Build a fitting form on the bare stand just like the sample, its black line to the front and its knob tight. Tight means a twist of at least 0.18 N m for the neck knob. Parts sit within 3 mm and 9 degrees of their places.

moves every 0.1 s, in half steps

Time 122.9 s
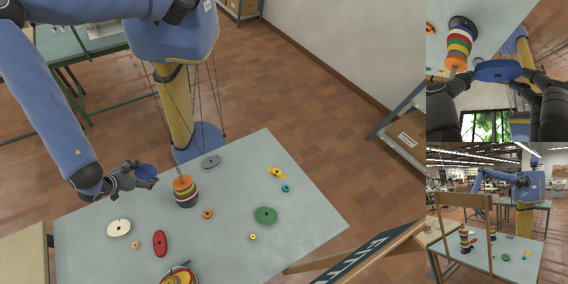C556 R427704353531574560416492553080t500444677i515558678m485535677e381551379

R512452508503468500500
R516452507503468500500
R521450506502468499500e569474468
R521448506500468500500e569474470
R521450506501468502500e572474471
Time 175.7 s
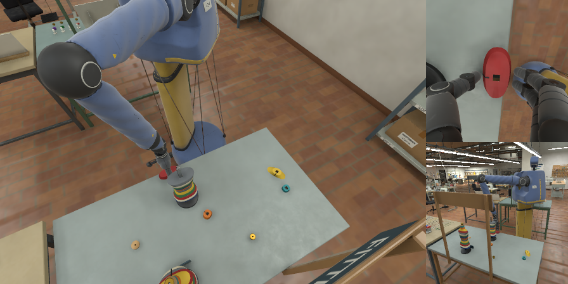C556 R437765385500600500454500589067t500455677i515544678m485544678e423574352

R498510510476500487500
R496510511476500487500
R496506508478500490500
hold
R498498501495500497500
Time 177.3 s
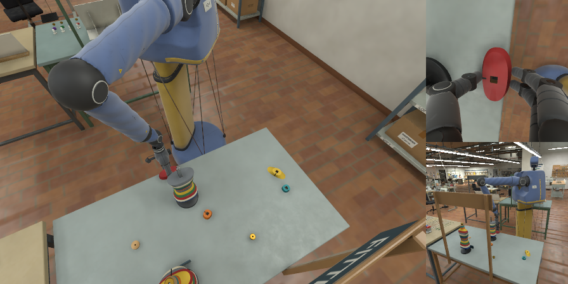C556 R436768386510598482455521587057t500459677i515538678m485538678e423583351

Rt500520495i500487497m500487497
Rt500521495i500486497m500486497
Rt500521495i500485497m500484497
hold
Rt500520495m500485497
Rt500519495
R498494501
R498478501
R500458503500504500500
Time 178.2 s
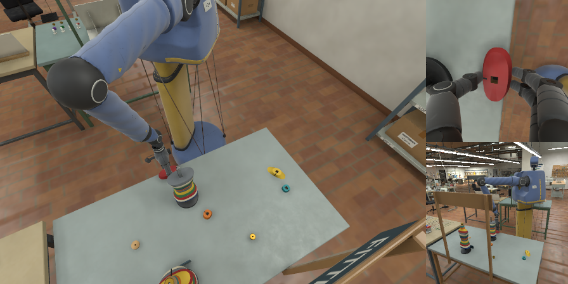C556 R436766386510598482455521587054t500461676i515538678m485538678e423581351

R498422501500516500500
R497394500500532500500e488390520
R498392501500550500500e488388526
R501404504500562500500e498400525
R503416503500566500500e502412524
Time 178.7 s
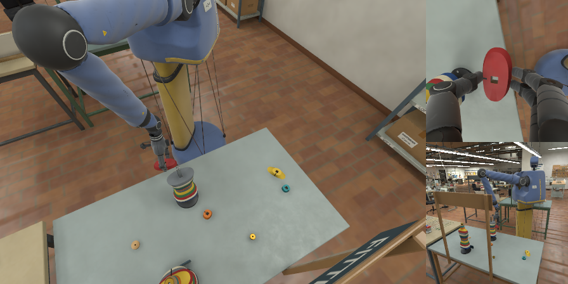C556 R436741386503598479489521597054t500461676i515538678m485538678e422555357

R503424500501568502500
R506428498501568502500
R509428498500566500500
R512426498500566500500
R511428501501564502500
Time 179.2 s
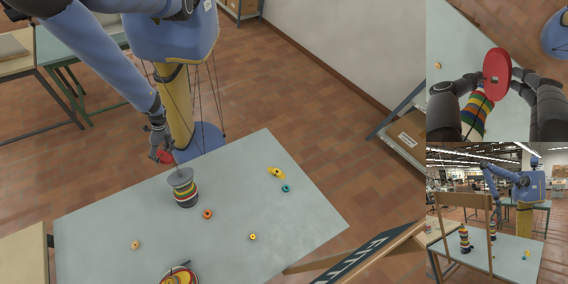C556 R438721385490598482550521584054t500461676i515538678m485538678e424532364

R512426498501566502500
R513424494501568502500
R516424491501568502500
R518426493500568500500
R518426490500570500500
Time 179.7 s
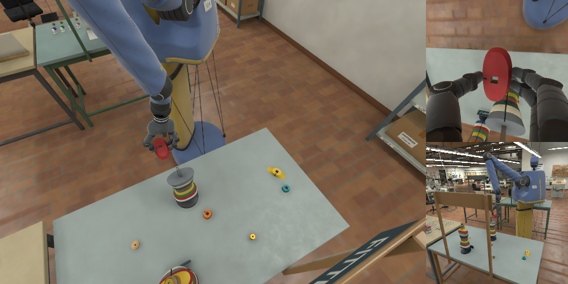C556 R441700384481598492591521536054t500461676i515538678m485538678e429510376

R517426486502568499500
R517428480502568499500
R519430476503568500500
R525434471503568500500
R527438467500568500500
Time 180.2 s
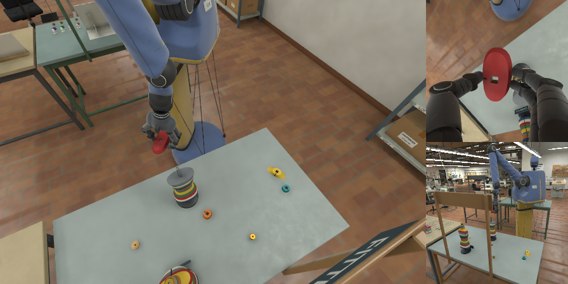C556 R447681378480598506594521473054t500461676i515538678m485538678e430493391

R529446460500568500500e491480526
R532454452502568499500e488494513
R539474435502568499500e484516487
R547492419500566500500e486538462
R545514417500548500500e496552446
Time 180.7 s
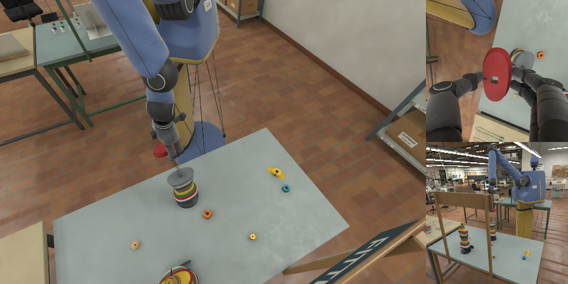C556 R458671362488598517557521421054t500461676i515538678m485538678e427492393

R540530427499528498500e505558441
R530528449499514498500e510548453
R518516472
R509504492
hold
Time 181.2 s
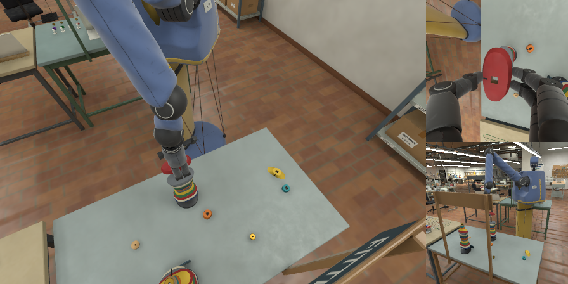C556 R466678348490598519546521414054t500461676i515538678m485538678e429501384

hold
hold
hold
hold
hold
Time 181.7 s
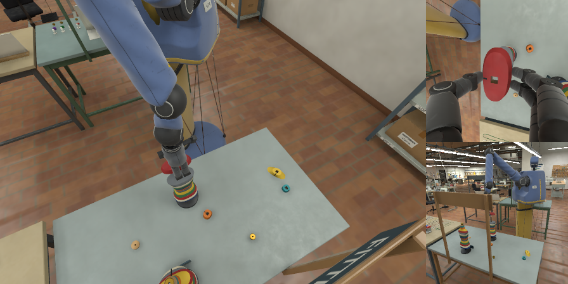C556 R465678348491598518546521414054t500461676i515538678m485538678e429501384

R500502503
R500514503500500503500
R500524503
R501528502501502502500
R498526501
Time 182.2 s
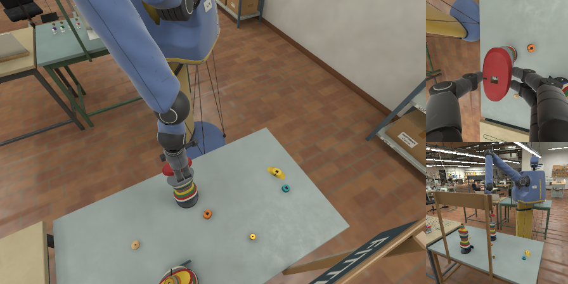C556 R466683348489598519545522414054t500461676i515538678m485538678e430506380

R498518504
R498508504
R498502504
R500502503
R500504503
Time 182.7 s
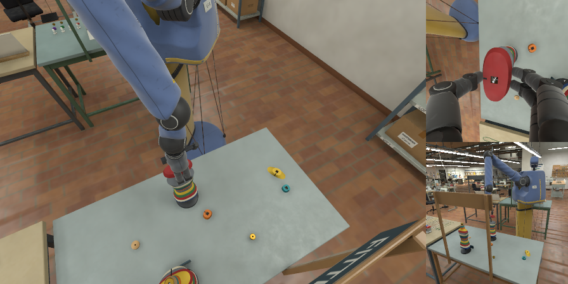C556 R466686349489598519545522414054t500461676i515538678m485538678e430508377

R498506501
R498506501
R498510504
R498516504
R498526504
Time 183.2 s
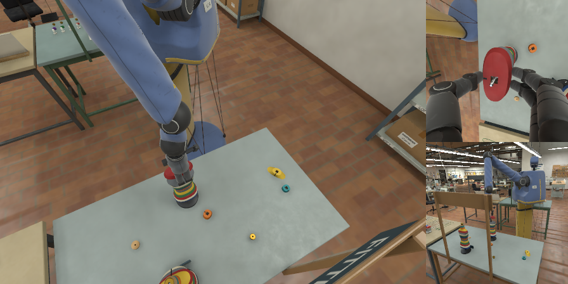C556 R466690348489598519545522414054t500461676i515538678m485538678e430511375

R500538503
R500544503i500486497m500486497
R498540501
R497530503
R498514504
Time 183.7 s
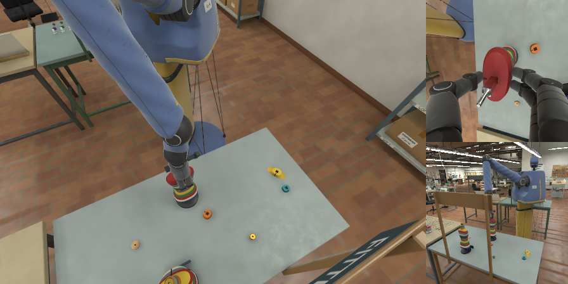C556 R466701348489597520545522414054t500461676i515538678m485538678e431521369

R498504504t500511498i500492499m500491499
Rt500502500i500498500m500498500
Rt500499500i500501500m500501500
Rt500498500i500502500m500502500
Rt500497500i500503500m500503500
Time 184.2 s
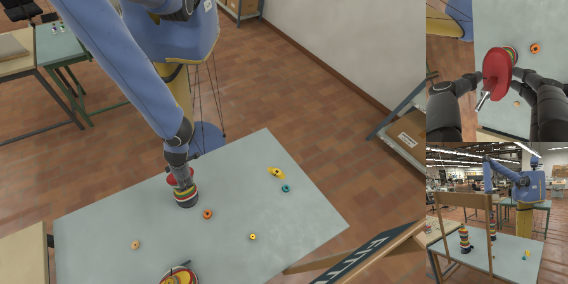C556 R466702348489598519545522414058t500459677i515540678m485540678e430521368

Rt500495500i500505500m500505500
R500496503t500495500m500505500
hold
hold
hold
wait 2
